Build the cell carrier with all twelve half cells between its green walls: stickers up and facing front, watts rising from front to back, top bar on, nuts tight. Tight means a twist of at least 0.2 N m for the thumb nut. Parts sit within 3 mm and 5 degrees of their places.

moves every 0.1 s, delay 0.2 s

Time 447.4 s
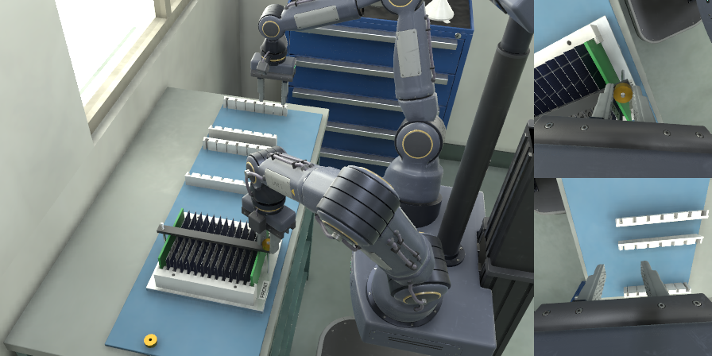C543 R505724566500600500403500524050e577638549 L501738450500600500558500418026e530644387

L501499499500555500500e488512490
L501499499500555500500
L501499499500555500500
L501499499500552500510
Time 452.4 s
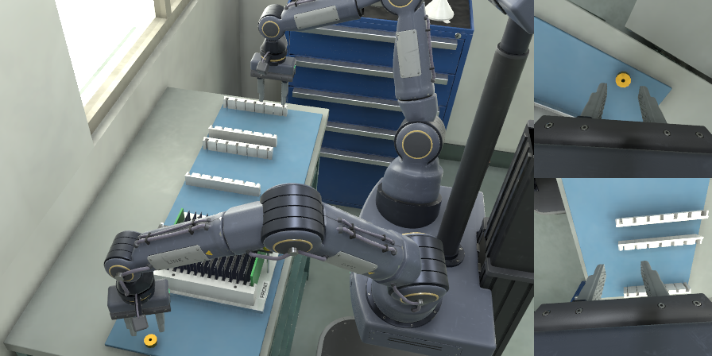C543 R505724566500600500403500524050e578638549 L440753407501600500401501484045e508658396

hold
L501499500
L501500500
L501503500
L501508500
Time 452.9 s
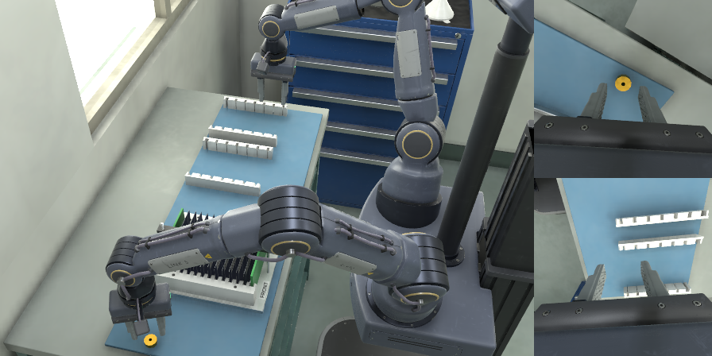C543 R505724566500600500403500524050e577638549 L440754407500600500401500484045e508659396

L501514500
L501518500
L501516500
L501510501
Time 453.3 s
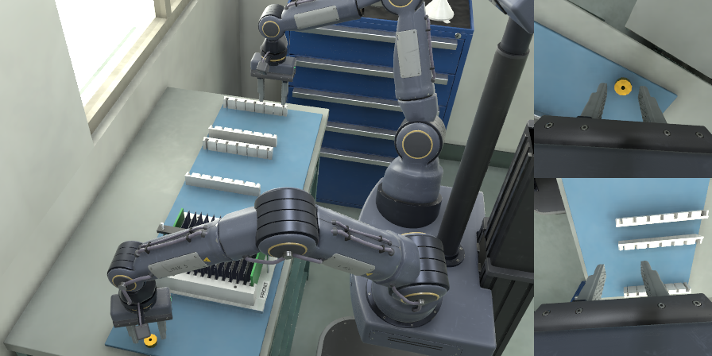C543 R505724566500600500403500524050e577638549 L440760407500600500401500484045e506661396

L501505501
L501501500
hold
L501499500500500500460
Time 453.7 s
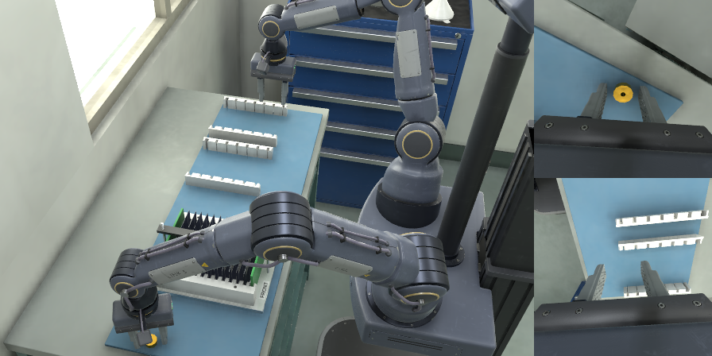C543 R505724566500600500403500524050e577638549 L440763407500600500401500484045e505662397

L501499500500500500460
L501499500500500501460
hold
L501499500500500500467
hold
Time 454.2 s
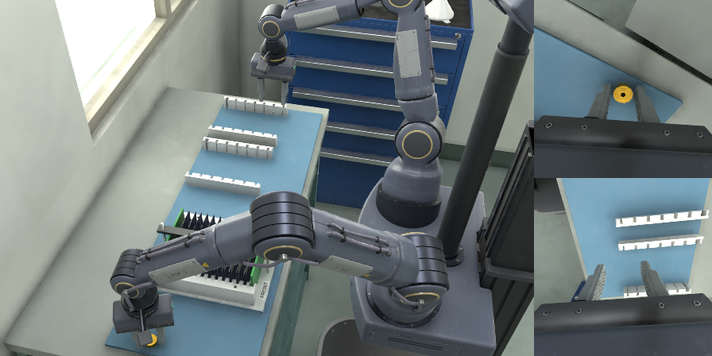C543 R505724566500600500403500524050e577638549 L440763407500600500401500484026e505662396

hold
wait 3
L501490500
L501479501
L501464503500499500500
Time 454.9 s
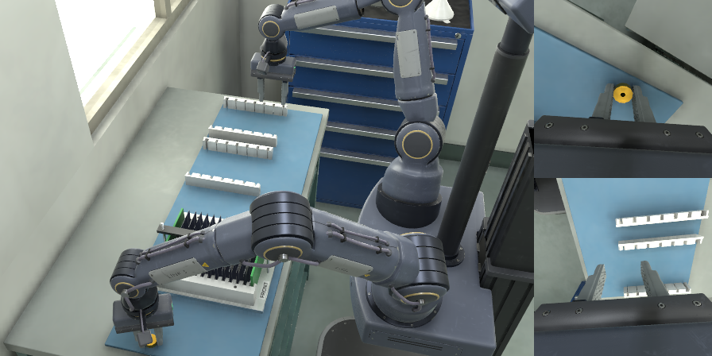C543 R505724566500600500403500524050e577638549 L440763407500600500401500484026e506662397

L501452506500498500500
L501448515500496500500
L501451525500494500500e510487510
L502459536500491500500e505490515
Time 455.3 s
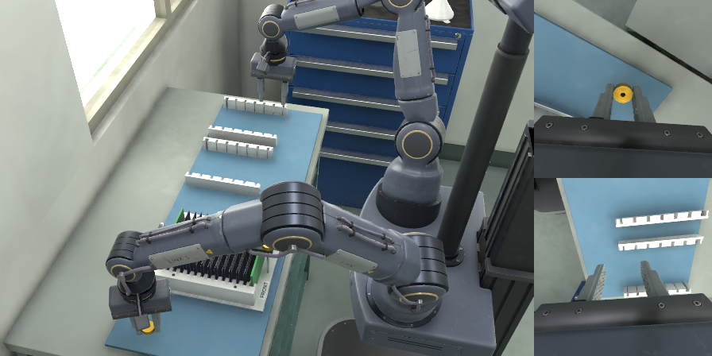C543 R505724566500600500403500524050e578638549 L440746409500600500402500482026e511654398

L502469545500489500500e501494520
L502481551500487500500
L502490555500487500500
L502496555500487500500
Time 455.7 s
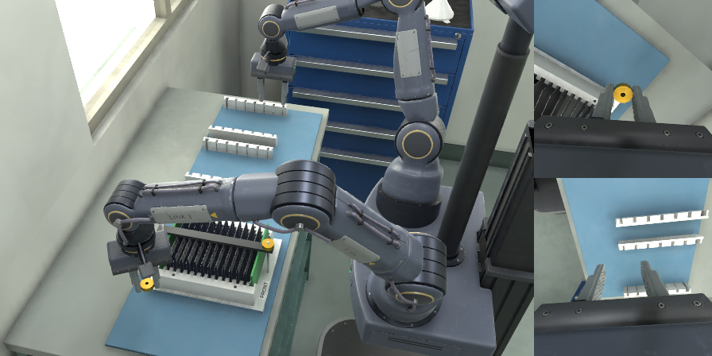C543 R505724566500600500403500524050e577638549 L440731426500600500405500468026e513651406

L502499555500486500500
L502500555500486500500
L502501551501487500500
L502503538501491500500
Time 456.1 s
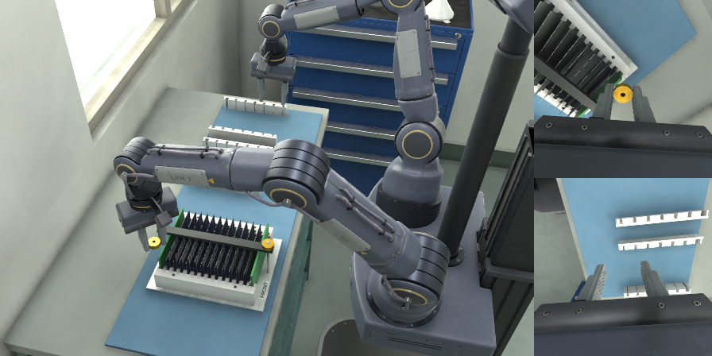C543 R505724566500600500403500524050e577638549 L441729450500600499414500449026e510653420

L501505522500494501500
L501503509
L501501502
hold
